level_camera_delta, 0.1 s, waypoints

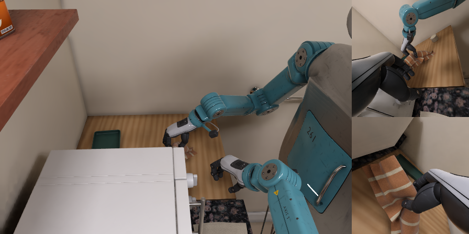R -4 711 749, -13 99 0, -99 -13 -3, 5, tips 15 35 124, 21 54 125, 4 55 125. L 142 636 537, -16 97 20, 59 26 -77, 35, tips 15 -21 124, 21 -72 125, 4 -71 125. Base. Camera 1704, 0 60 80, 100 0 0

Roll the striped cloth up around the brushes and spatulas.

R500516496500499496499t500501499i500500501m500499499 L501499500500500500501t500500500i500500500m500500500 B500500500
